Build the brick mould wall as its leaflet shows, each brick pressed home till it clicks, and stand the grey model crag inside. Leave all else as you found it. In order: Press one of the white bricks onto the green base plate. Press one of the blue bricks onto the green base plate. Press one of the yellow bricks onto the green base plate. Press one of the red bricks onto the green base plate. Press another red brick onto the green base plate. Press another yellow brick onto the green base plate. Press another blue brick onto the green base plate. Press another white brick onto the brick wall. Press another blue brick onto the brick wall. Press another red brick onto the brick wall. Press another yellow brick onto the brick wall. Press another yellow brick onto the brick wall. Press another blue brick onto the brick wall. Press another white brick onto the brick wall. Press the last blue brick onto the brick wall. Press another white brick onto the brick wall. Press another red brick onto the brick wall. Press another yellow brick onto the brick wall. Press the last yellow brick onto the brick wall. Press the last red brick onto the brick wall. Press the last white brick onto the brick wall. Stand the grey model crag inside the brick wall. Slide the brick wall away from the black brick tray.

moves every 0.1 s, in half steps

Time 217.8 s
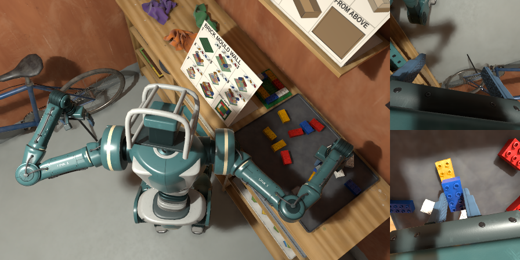C565 R638813351500600500422500562030e587766299 L374803399500600500400500505110e347773333

R460498602500468502500e541506541
R459496600500468500500
R459496598500470500500
R459496598500470502500
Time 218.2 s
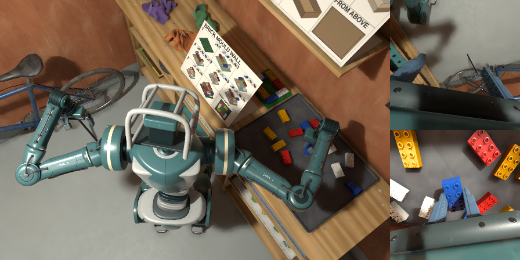C565 R629812375500600499408500540030e596767308 L374803399500600500400500505110e347773333

R459496598500468502500
R459496598502468500500
R457496599502468500500
R455494599500468500500e540520584
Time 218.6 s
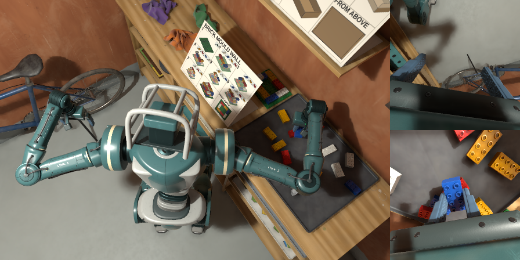C565 R620811396500600500402500518030e605767323 L374803399500600500400500505110e347773333

R456494597500470500500
R456494597502470500500
R454496595500468500500
R452496595500468500500
